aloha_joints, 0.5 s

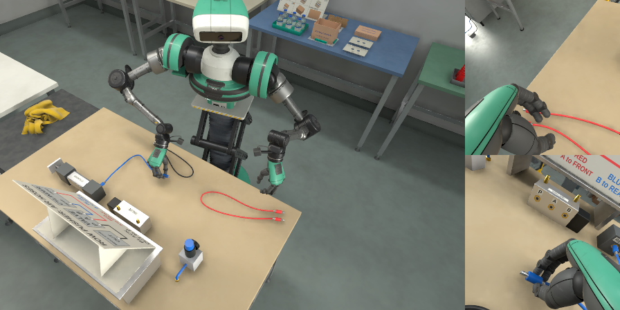R joints 51 58 -86 123 15 -66 98, 405 -140 43, 3 18 -98, 98 -21 -1, 8, tips 14 37 124, 24 60 126, 7 59 125, -10 40 60, -21 40 55. L joints 10 50 5 122 46 -102 75, 428 331 207, -2 -43 -90, -63 -70 34, 24, tips 15 -27 125, 24 -66 125, 6 -67 125, -10 -40 66, -21 -39 60. Torso joints 324. Base. Camera 1157 410 1184, -64 -18 -74, -32 95 4
[0.174, 0.871, 0.090, 2.124, 0.809, -1.773, 1.310, 0.25, 0.015, -0.027, 0.125, 0.024, -0.066, 0.125, 0.006, -0.067, 0.125, -0.010, -0.040, 0.066, -0.021, -0.039, 0.060, 0.883, 1.012, -1.495, 2.155, 0.259, -1.150, 1.706, 0.08, 0.014, 0.037, 0.124, 0.024, 0.060, 0.126, 0.007, 0.059, 0.125, -0.010, 0.040, 0.060, -0.021, 0.040, 0.055, 0.324, 0.000, 0.000, 0.000]

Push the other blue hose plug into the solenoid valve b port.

[0.173, 0.872, 0.090, 2.125, 0.808, -1.773, 1.311, 0.25, 0.015, -0.027, 0.125, 0.024, -0.066, 0.126, 0.006, -0.067, 0.126, -0.010, -0.040, 0.066, -0.021, -0.039, 0.060, 0.916, 0.843, -1.334, 2.060, 0.493, -1.580, 1.990, 0.00, 0.017, 0.060, 0.115, 0.022, 0.047, 0.121, 0.006, 0.049, 0.121, -0.010, 0.042, 0.057, -0.021, 0.041, 0.051, 0.324, 0.000, 0.000, 0.000]
